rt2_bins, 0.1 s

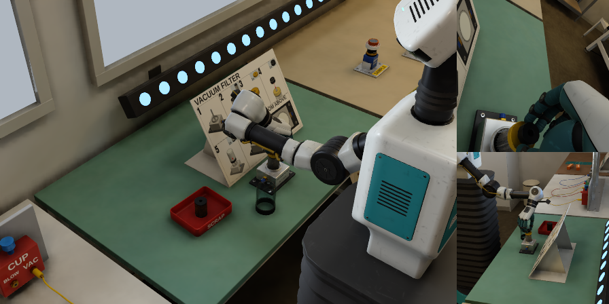R 510 -318 128, 0 0 -100, -39 -92 0, 25, tips 16 27 124, 22 68 126, 4 66 125, -13 60 122, -28 62 109. Base. Camera -227 793 1161, 50 -60 -62, -77 -64 0

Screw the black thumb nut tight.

0 128 128 128 128 129 173 158 127 128 128 127 128 128 128 128 128 128 128 128 129 128 128 128 128 128
